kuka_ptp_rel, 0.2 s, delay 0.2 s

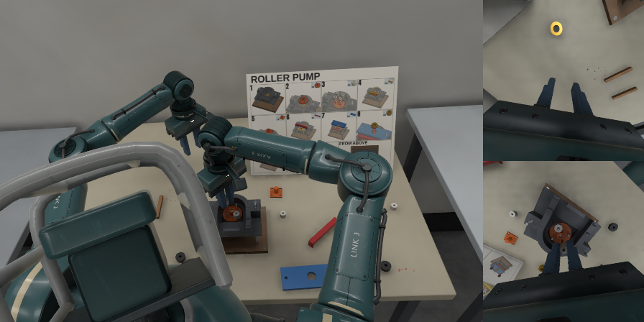R joints 106 7 -92 90 -74 90 21, 408 47 124, -1 0 -100, -87 49 1, 14. L joints 96 29 -86 63 92 -98 -85, 586 208 111, 0 0 -100, -87 49 0, 32. Torso joints 268. Base. Camera -113 -195 814, 67 25 -70, 27 -96 -7

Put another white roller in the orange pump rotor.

R: PTP_REL {A1 -0.31, A2 0.13, A3 -0.27, A4 -0.03, A5 -0.31, A6 -0.26, A7 -0.23}
R: GRIP(0.0)
